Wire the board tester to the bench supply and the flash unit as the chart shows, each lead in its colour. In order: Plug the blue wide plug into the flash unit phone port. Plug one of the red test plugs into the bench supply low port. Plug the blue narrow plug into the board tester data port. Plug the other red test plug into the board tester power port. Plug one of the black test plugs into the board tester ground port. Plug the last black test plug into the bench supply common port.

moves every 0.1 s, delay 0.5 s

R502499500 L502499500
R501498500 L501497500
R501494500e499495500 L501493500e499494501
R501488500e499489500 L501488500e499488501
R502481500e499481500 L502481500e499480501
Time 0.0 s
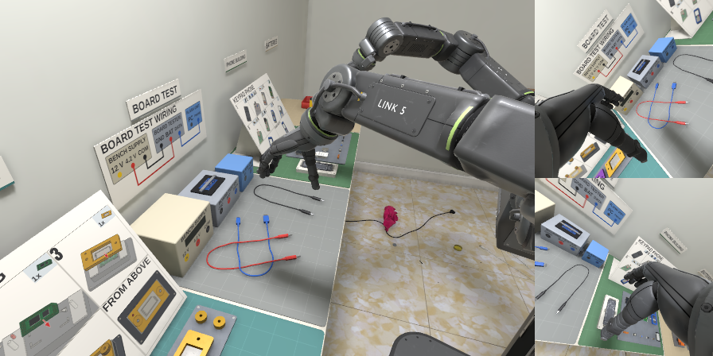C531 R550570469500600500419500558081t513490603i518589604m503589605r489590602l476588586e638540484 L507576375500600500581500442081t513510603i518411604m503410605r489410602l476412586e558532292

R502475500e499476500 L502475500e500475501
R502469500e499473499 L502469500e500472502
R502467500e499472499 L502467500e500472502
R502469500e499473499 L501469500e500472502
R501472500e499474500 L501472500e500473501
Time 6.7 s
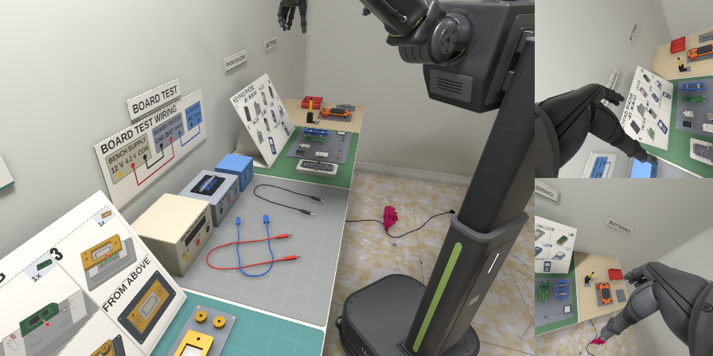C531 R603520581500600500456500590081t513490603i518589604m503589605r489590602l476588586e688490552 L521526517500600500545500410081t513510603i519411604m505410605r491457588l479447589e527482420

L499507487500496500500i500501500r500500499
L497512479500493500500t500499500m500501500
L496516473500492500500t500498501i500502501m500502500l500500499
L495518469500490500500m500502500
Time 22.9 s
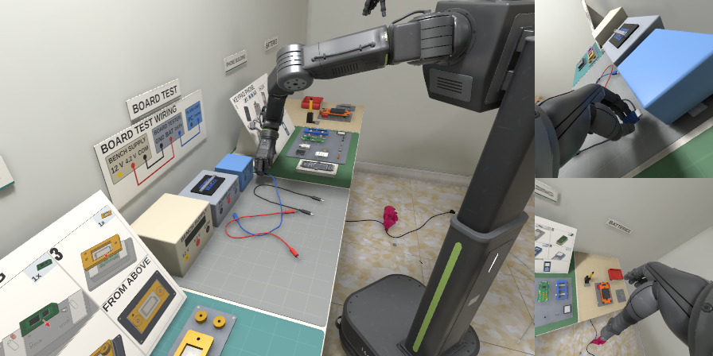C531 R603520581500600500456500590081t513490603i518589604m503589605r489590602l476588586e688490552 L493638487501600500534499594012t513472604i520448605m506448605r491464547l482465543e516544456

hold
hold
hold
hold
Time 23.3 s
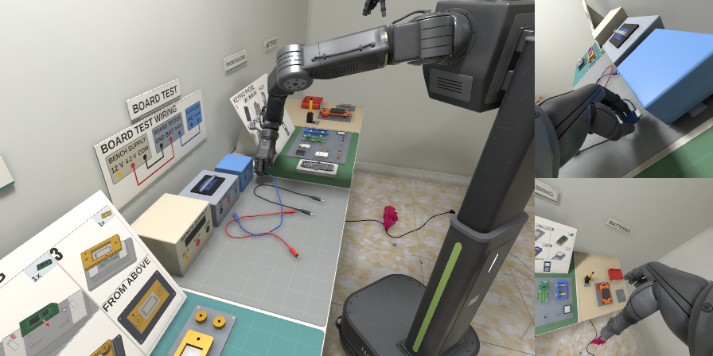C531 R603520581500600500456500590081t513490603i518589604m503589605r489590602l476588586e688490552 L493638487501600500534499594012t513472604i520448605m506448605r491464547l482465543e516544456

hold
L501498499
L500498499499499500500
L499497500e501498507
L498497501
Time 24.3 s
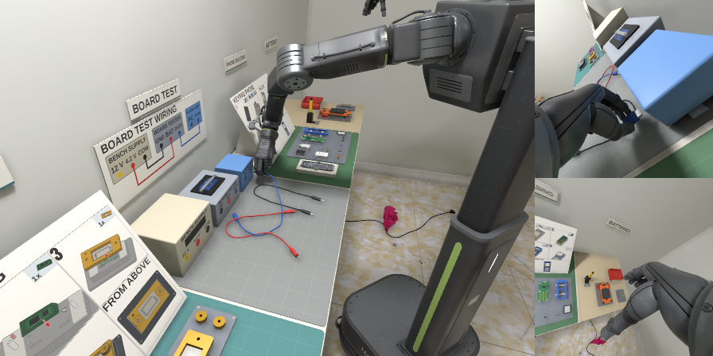C531 R603520581500600500456500590081t513490603i518589604m503589605r489590602l476588586e688490552 L493637487501600500533500594012t513472604i520448605m506448605r491464547l482465543e516543456

L499499500
hold
L499498500
hold
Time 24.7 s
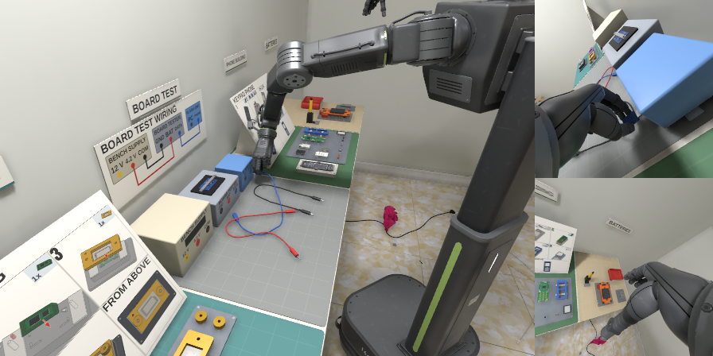C531 R603520581500600500456500590081t513490603i518589604m503589605r489590602l476588586e688490552 L491637487501600499533500595012t513472604i520448605m506448605r491464547l482465543e516542458

hold
L500499500
hold
L500499500m499512494
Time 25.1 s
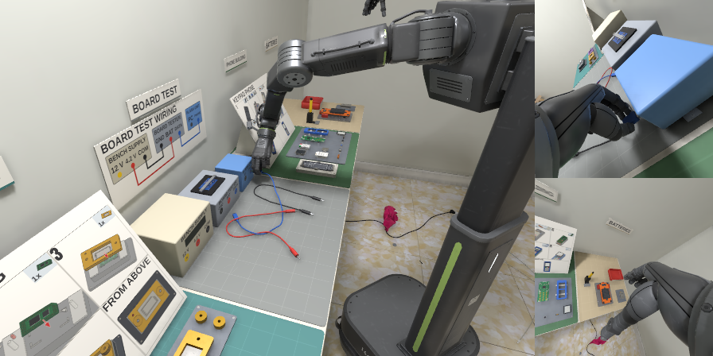C531 R603520581500600500456500590081t513490603i518589604m503589605r489590602l476588586e688490552 L491637488501600499533500594012t513472604i520448605m506448605r491464547l482465543e517542459

L500499500
L500499500
L500499500
L500499500
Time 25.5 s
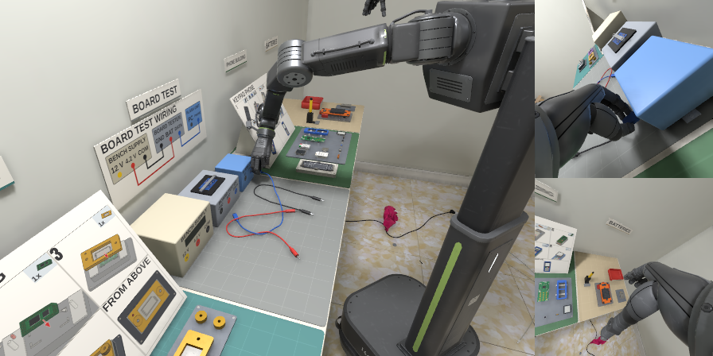C531 R603520581500600500456500590081t513490603i518589604m503589605r489590602l476588586e688490552 L490637488501600499533500594012t513472604i520448605m506448605r491464547l482465543e517542459

L499499500
hold
hold
L499498500
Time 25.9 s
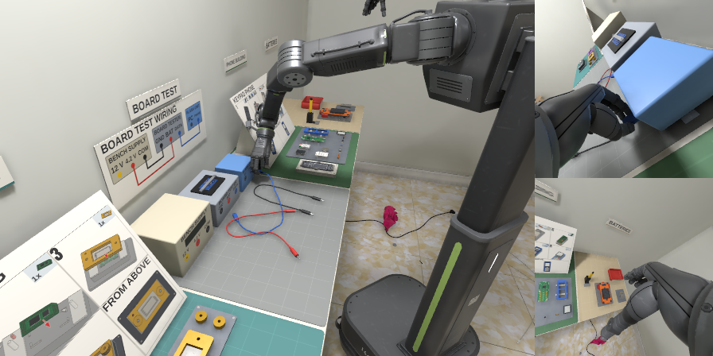C531 R603520581500600500456500590081t513490603i518589604m503589605r489590602l476588586e688490552 L490637488501600499533500595012t513472604i520448605m506448605r491464547l482465543e517542459

hold
L499499500
L499499500
L499499500t504478491
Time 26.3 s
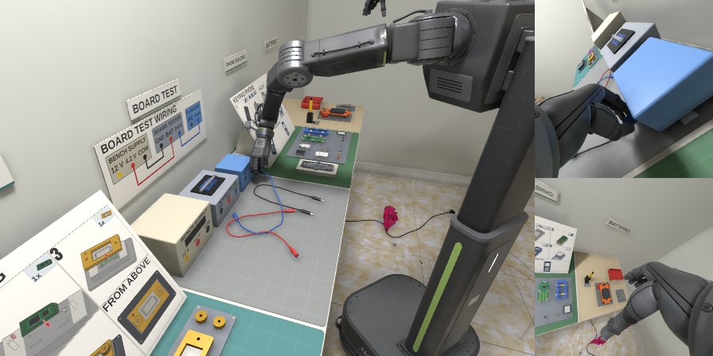C531 R603520581500600500456500590081t513490603i518589604m503589605r489590602l476588586e688490552 L489637488501600499533500594012t512472604i520448605m506448605r491464547l482465543e517542460

L498499500
hold
L501499500
hold
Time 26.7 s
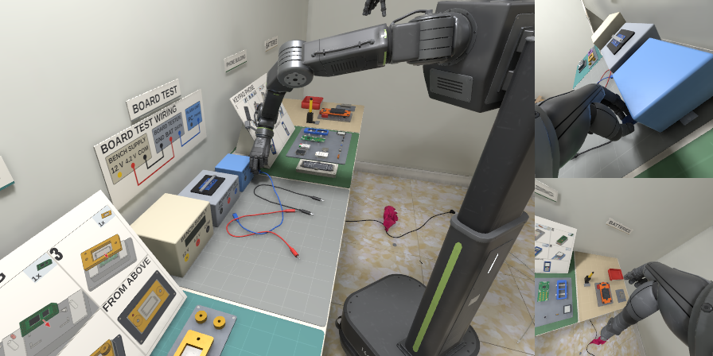C531 R603520581500600500456500590081t513490603i518589604m503589605r489590602l476588586e688490552 L489637488501600499533500594012t512472604i520448605m506448605r491464547l482465543e517542460

hold
hold
hold
hold
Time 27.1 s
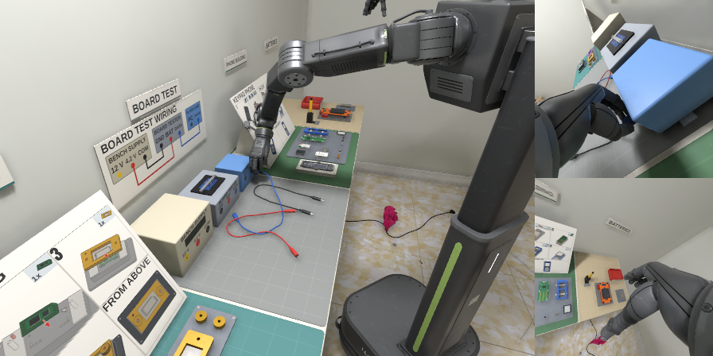C531 R603520581500600500456500590081t513490603i518589604m503589605r489590602l476588586e688490552 L488637488501600499533500594012t511472604i519448605m506448605r491464547l482465543e517542460

hold
Lt505475489i498514494m499514493
Lt506469485i498517493m499517492
L500499500t506469484m499517491
Lt506468484m497517491
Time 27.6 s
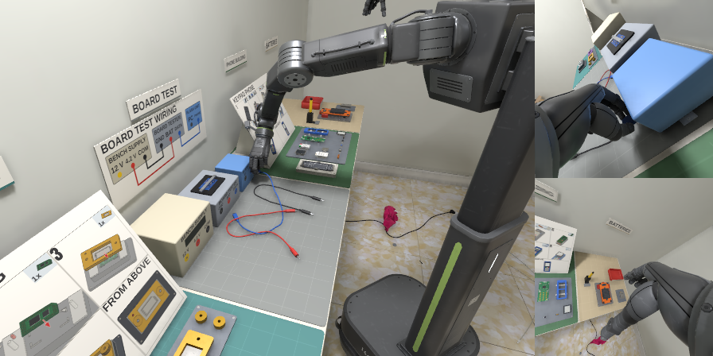C531 R603520581500600500456500590081t513490603i518589604m503589605r489590602l476588586e688490552 L489637488501600499533500594012t512472604i519448605m506448605r491464547l482465543e517542460

L498499502m495518490
L498499502500500501500
hold
L499499501t507467483m500516492
hold
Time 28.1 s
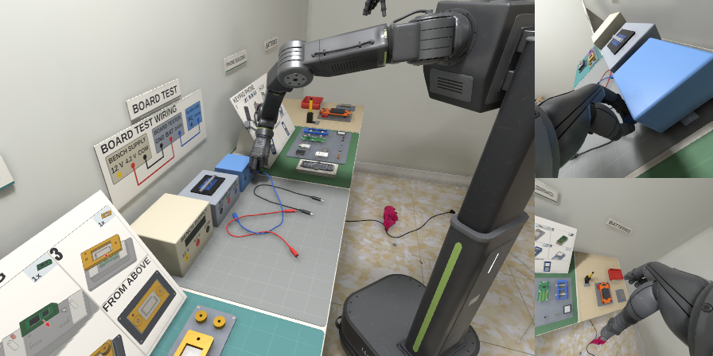C531 R603520581500600500456500590081t513490603i518589604m503589605r489590602l476588586e688490552 L489637488501600499533500595011t513472604i522449605m509449605r491464547l482465543e517542460

L499499501
L498499501
hold
L498500501
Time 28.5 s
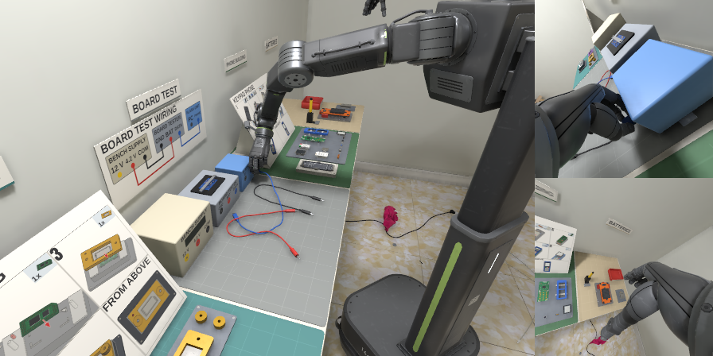C531 R603520581500600500456500590081t513490603i518589604m503589605r489590602l476588586e688490552 L488637488501600499533501595011t512473604i521449605m503449604r491464547l482465543e517542460

L498500501
hold
L497499502
hold
Lt508467483i496517492
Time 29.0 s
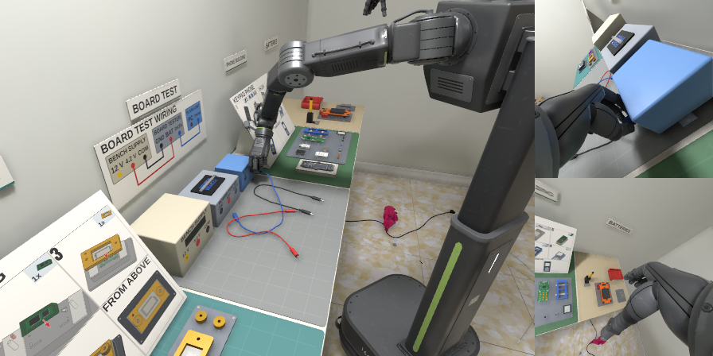C531 R603520581500600500456500590081t513490603i518589604m503589605r489590602l476588586e688490552 L488637488501600499533501595011t512473604i521449605m504449604r491464547l482465543e517543460

L497500501
L496500501
L496499502
hold
hold
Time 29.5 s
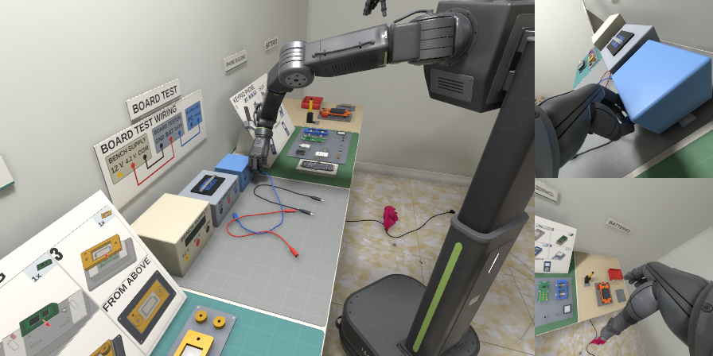C531 R603520581500600500456500590081t513490603i518589604m503589605r489590602l476588586e688490552 L488637488501600499533501595011t512472604i521449605m504449605r491464547l482465543e517543461

L496500502
hold
hold
L496499502
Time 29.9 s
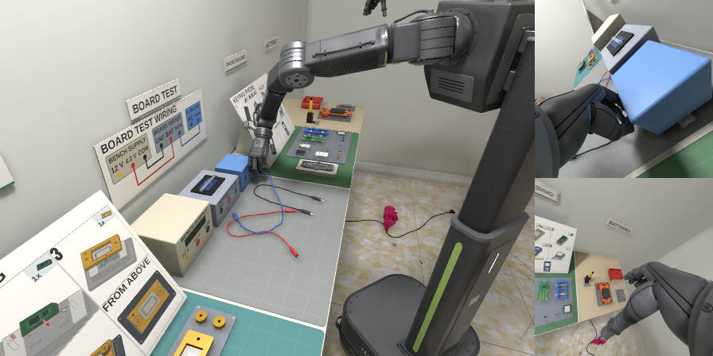C531 R603520581500600500456500590081t513490603i518589604m503589605r489590602l476588586e688490552 L488637488501600499532501595011t511473604i522450605m504449604r491464547l482465543e518543461

Lt510467483i495518492
hold
L500500500500500500500t505467482i495515493m501515492
hold
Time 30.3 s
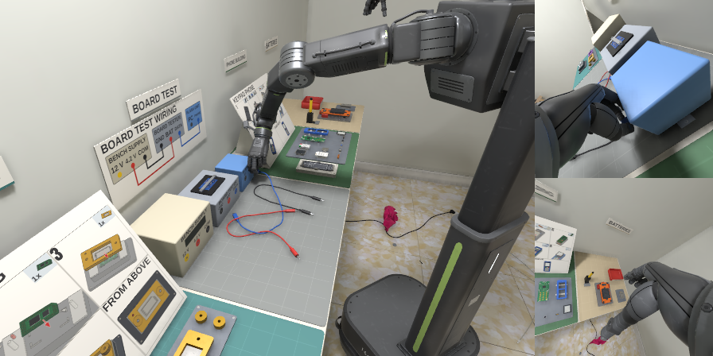C531 R603520581500600500456500590081t513490603i518589604m503589605r489590602l476588586e688490552 L487637488501600499533501595011t511473604i522450605m504449605r491464547l482465543e518543461

hold
L499499501
Lt507469484m495518491
hold
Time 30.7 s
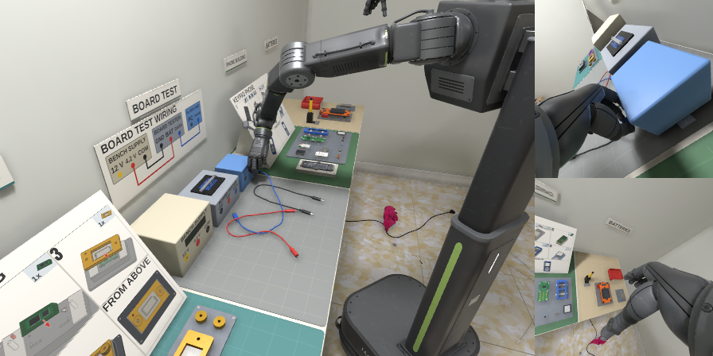C531 R604520580500600500456500590081t513490603i518589604m503589605r489590602l476588586e688490552 L488637488500600499532501595011t513473605i524450605m504449604r491464547l482465543e518543461

hold
L500499502501501500500
Lt508469484i495516494m495519490
hold
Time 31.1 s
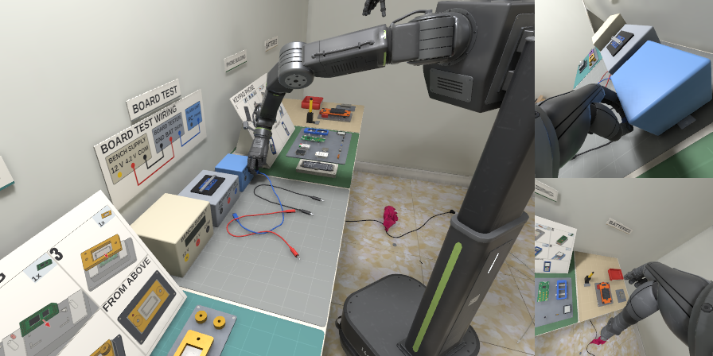C531 R603520581500600500456500590081t513490603i518589604m503589605r489590602l476588586e688490552 L487637488501600498532501595010t511471604i522449605m509447605r491464547l482465543e518543461

hold
Li496517493m500517491
hold
hold
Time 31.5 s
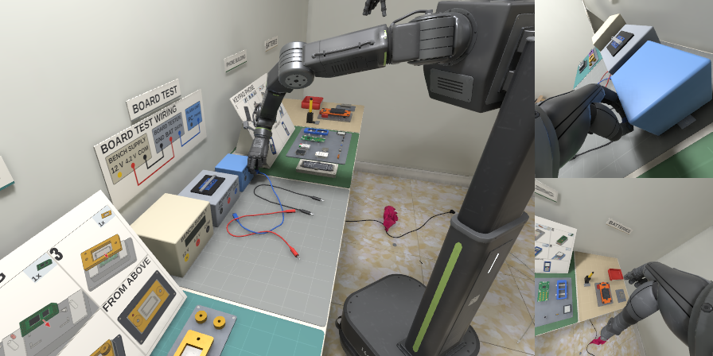C531 R603520581500600500456500590081t513490603i518589604m503589605r489590602l476588586e688490552 L487637488501600498532501595011t511471604i522449605m509447605r491464547l482465543e518543461

L500499499m498518491
L500499500
hold
Li496516493m503513494
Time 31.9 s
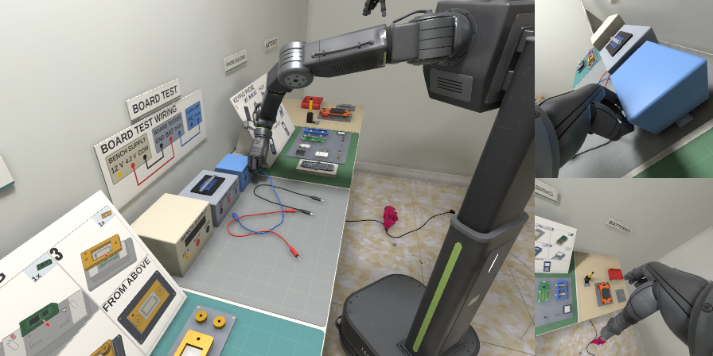C531 R603520581500600500456500590081t513490603i518589604m503589605r489590602l476588586e688490552 L487637489501600499533501595011t512472604i521448605m504448605r491464547l482465543e518543461

Lm505511495
L501499498
Lt504468483m502514493
L501499499m500515492
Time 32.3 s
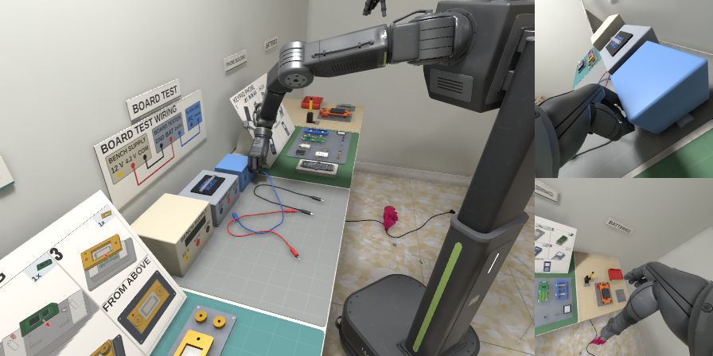C531 R603520581500600500456500590081t513490603i518589604m503589605r489590602l476588586e688490552 L487637489501600499533501594011t513472604i521449605m501449604r491464547l482465543e517543461

hold
hold
L501499499
Lm499516491
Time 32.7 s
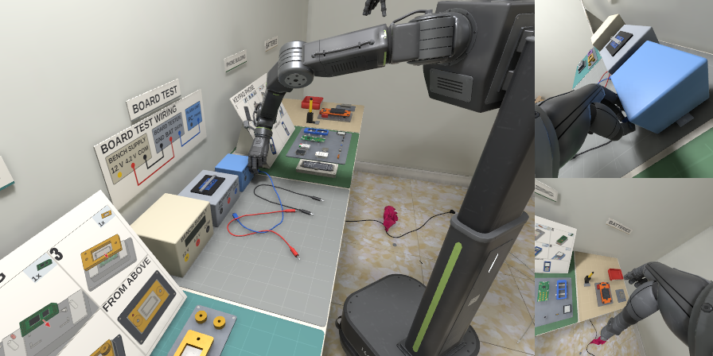C531 R603520581500600500456500590081t513490603i518589604m503589605r489590602l476588586e688490552 L488637489501600499533501594011t514472604i521449605m504449605r491464547l482465543e517543460

hold
hold
Li497514494m495518489
hold
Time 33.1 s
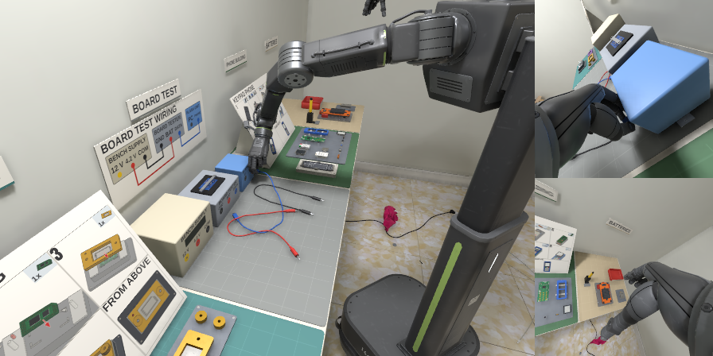C531 R603520581500600500456500590081t513490603i518589604m503589605r489590602l476588586e688490552 L488637489501600499533501594011t513472604i521449605m506449605r491464547l482465543e517543460

hold
Li496513495m498517491
hold
L502499499t504468484m500515493
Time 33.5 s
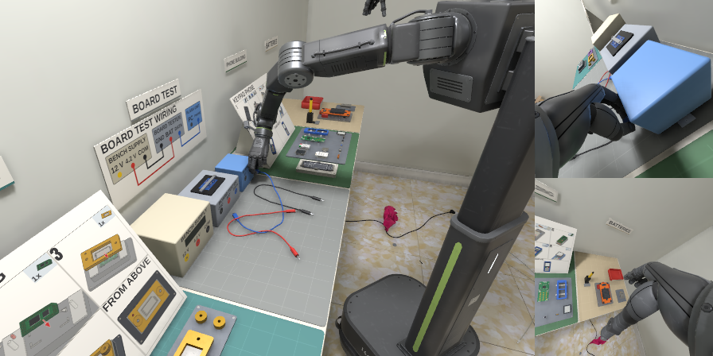C531 R603520581500600500456500590081t513490603i518589604m503589605r489590602l476588586e688490552 L488637488501600499533501595011t513473604i521449605m509449605r491464547l482465543e517543460

Li497514494m504510495
hold
L502499499t503468484m499516492
L503499499
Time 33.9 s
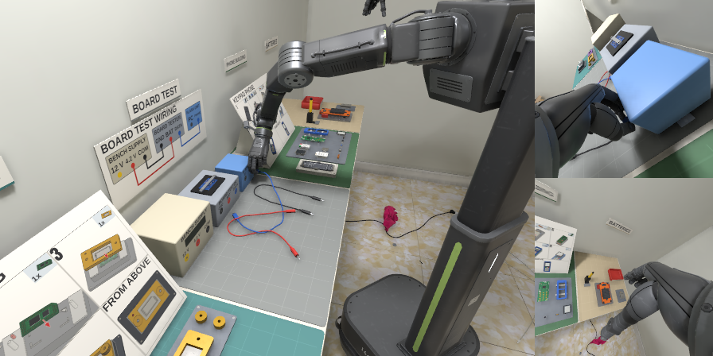C531 R603520581500600500456500590081t513490603i518589604m503589605r489590602l476588586e688490552 L488637489501600499533501594011t513473604i522449605m505449604r491464547l482465543e517543460

Lt503469484i496514495m501515492
Lt504468483i495519493m504513494
L503498499
hold
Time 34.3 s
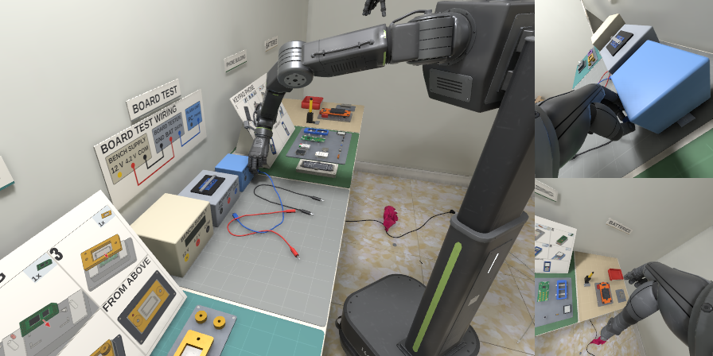C531 R603520581500600500456500590081t513490603i518589604m503589605r489590602l476588586e688490552 L488637489501600499533501594011t513472604i522448605m505448605r491464547l482465543e517543460

hold
L503499499
L504499499t504467483i494520492m504514493
hold
